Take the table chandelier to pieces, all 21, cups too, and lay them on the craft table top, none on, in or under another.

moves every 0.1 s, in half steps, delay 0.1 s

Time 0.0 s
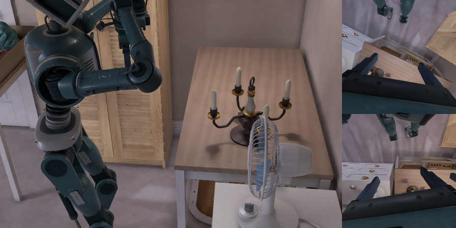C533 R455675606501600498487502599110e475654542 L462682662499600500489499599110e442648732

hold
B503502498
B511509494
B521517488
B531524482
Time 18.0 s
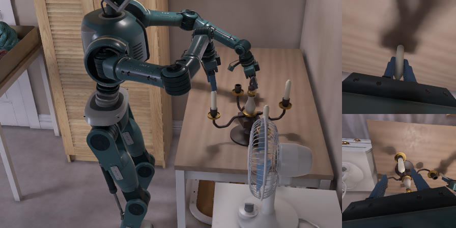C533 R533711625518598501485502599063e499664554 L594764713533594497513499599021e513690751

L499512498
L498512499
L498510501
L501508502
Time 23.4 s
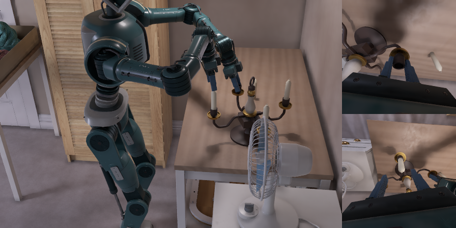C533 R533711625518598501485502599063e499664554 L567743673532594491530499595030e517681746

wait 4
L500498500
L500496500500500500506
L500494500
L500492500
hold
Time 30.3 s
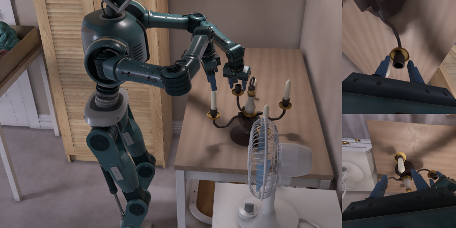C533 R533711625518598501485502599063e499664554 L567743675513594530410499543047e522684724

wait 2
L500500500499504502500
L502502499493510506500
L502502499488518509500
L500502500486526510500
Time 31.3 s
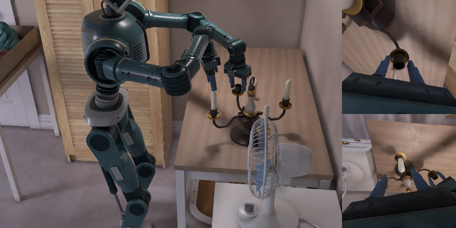C533 R533711625518598501485502599063e499664554 L567743674506599511425497567047e521685731

L499504498484526511500
L499502498486522510500
L499502498490516509500
L500502500495510505500
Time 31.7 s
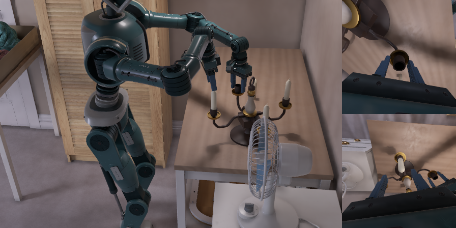C533 R533711625518598501485502599063e499664554 L567744674500600501437499578047e520687733

L500500500497506503500
L500500500
hold
hold
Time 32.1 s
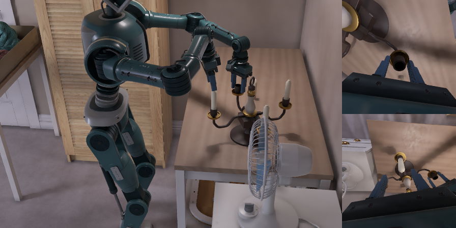C533 R533711625518598501485502599063e499664554 L567744674499600499440500580047e520687733

L500500500502518499500
L500500500502540499500e502490499
L500500500500566500500e501488502
L500498500500586500500e501492502
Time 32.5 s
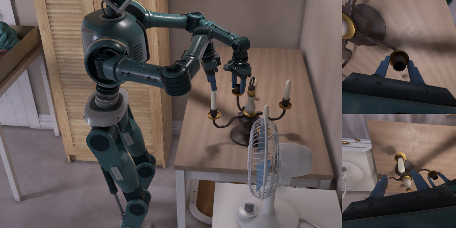C533 R533711625518598501485502599063e499664554 L567744674499600500464499593047e520686733

L500500500500598500500e499494502
L500500500500602500500e501494502
L500498500500602500500e501492502
L500500500500604500500e500494500
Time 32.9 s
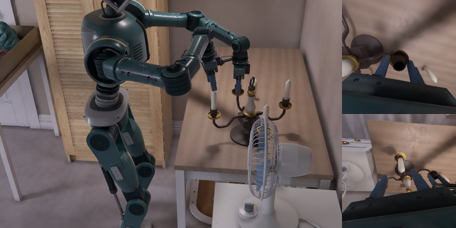C533 R533711625517598501485502599063e499664554 L566744673500600501526499596047e520685733

L500500500500602500500e500494500
L499502498500600500500e502496499
L499500498500602500500e502496499
L500498500500604500500e500494500
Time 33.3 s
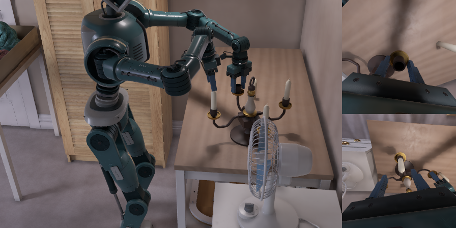C533 R533711625517598501485502599063e499664554 L566744674500600501585499553047e521684733

L499498502500602500500
L499502502500600500500
L500500500500602500500
L502498499500602500500
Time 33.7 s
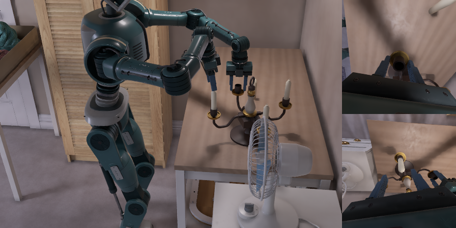C533 R533711625518598501485502599063e499664554 L565744675501600500596500470047e520683734

L500498500500602500500e502490499
L500500500500602500500e502490499
L500500500500602500500e502494499
L500500500499602498500e501496502
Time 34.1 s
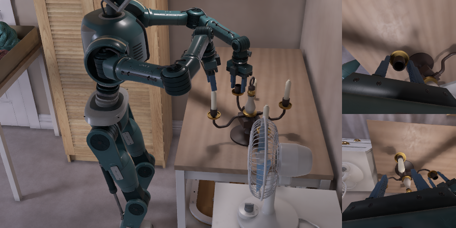C533 R533711625518598501485502599063e499664554 L566744675500600500549500413047e521681733

L499500498499602498500e502496499
L500500500500600500500e500496500
L500500500500594500500
L500500500500586500500
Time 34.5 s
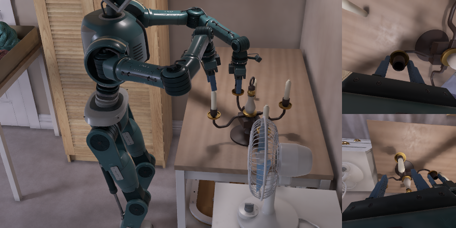C533 R533711625518598501485502599063e499664554 L566744675501600499487499401047e521681734

L500502500500566500500
L502500499500542500500
L500500500500522500500
L500500500
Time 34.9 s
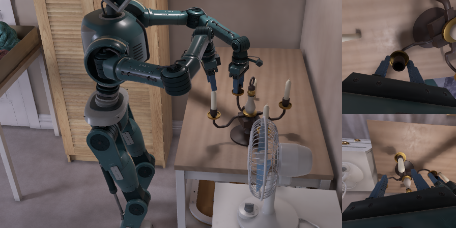C533 R533711625518598501485502599063e499664554 L567744675500600499447499415047e521681733

hold
hold
L500500500500500500496
hold
L500500500500500500496
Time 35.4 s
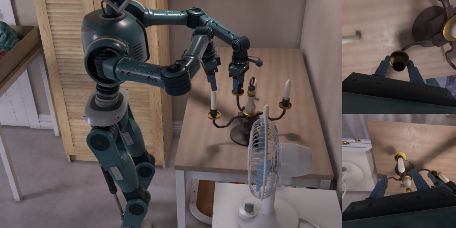C533 R533711625518598501485502599063e499664554 L567744675500600499446499416043e521681733

L500500500500500500496
hold
L500500500500500500496
hold
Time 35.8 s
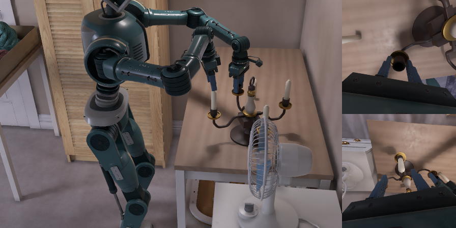C533 R533711625518598501485502599063e499664554 L567744675500600499446499416036e521681733

L500500500500500500496
hold
L500500500500500500496
hold
